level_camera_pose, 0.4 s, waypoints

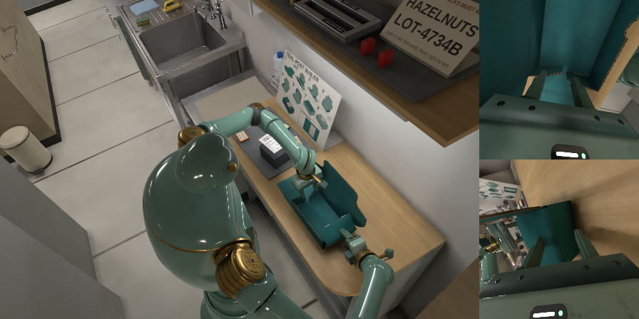R 203 1146 517, -26 55 79, 25 83 -50, 59. L 100 1141 728, 8 100 -1, -90 7 -44, 49. Base. Camera 1212, -12 77 63, 99 16 0
R551787379474555579525583450059 L525785432508600499410507456049 B500500500

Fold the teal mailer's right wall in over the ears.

R545787388503588547540542419059 L525788432507600499410506456050
